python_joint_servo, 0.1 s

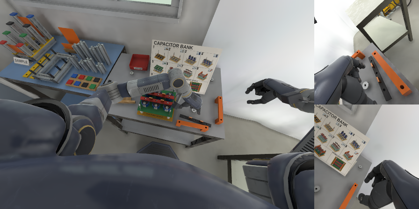R joints 83 45 -46 123 65 -97 5, 401 -324 279, 13 16 -98, 98 9 15, 16, tips 14 25 124, 15 69 125, 7 43 74, -10 40 66, -22 40 59. L joints 11 53 -76 90 69 -69 -28, 364 -116 119, 0 0 -100, 12 99 0, 69, tips 15 11 124, 15 -103 125, 6 -44 74, -10 -40 66, -21 -39 60. Torso joints 670. Base. Head 12 63. Camera 95 11 661, 44 9 -89, 21 -98 0
right.servo_j([1.441, 0.781, -0.798, 2.147, 1.129, -1.696, 0.095])
right.gripper.move(0.016)
right.move_thumb(0.014, 0.025, 0.124)
right.move_index(0.015, 0.069, 0.125)
right.move_middle(0.007, 0.043, 0.074)
right.move_ring(-0.010, 0.040, 0.066)
right.move_little(-0.022, 0.040, 0.059)
left.servo_j([0.196, 0.921, -1.323, 1.577, 1.203, -1.196, -0.491])
left.gripper.move(0.069)
left.move_thumb(0.015, 0.011, 0.124)
left.move_index(0.015, -0.103, 0.125)
left.move_middle(0.006, -0.044, 0.074)
left.move_ring(-0.010, -0.040, 0.066)
left.move_little(-0.021, -0.039, 0.060)
torso.move(0.670)
base.move(0.000, 0.000, 0.000)
head.move(0.208, 1.101)

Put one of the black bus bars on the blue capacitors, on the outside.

right.servo_j([1.440, 0.783, -0.797, 2.147, 1.132, -1.697, 0.096])
right.move_index(0.015, 0.069, 0.126)
right.move_middle(0.006, 0.043, 0.073)
right.move_little(-0.021, 0.040, 0.058)
left.servo_j([0.064, 0.897, -1.337, 1.448, 1.162, -1.091, -0.505])
left.gripper.move(0.068)
left.move_thumb(0.015, 0.010, 0.124)
left.move_index(0.015, -0.104, 0.124)
left.move_ring(-0.010, -0.040, 0.065)
head.move(0.206, 1.100)
